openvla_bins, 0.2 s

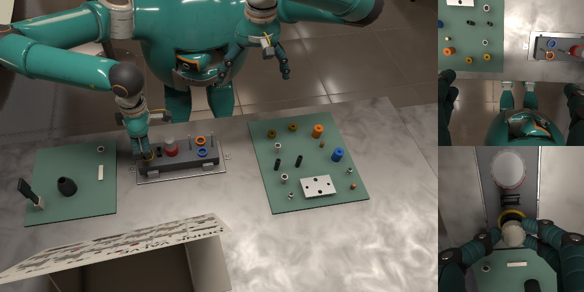R -196 1 886, -3 58 81, 15 81 -57, 22, tips 0 -19 145, 12 20 146, -12 21 146. L 76 -162 761, -1 57 82, -99 12 -9, 126, tips 0 75 145, 12 -74 147, -12 -74 147. Base. Camera 821, 1 -57 -82

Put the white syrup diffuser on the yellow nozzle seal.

128 128 129 128 128 128 16 128 128 128 128 128 128 128 128 128 128 128 128 128 128 128 255 128 128 128 128 128 128 128 128 128 128 128 128
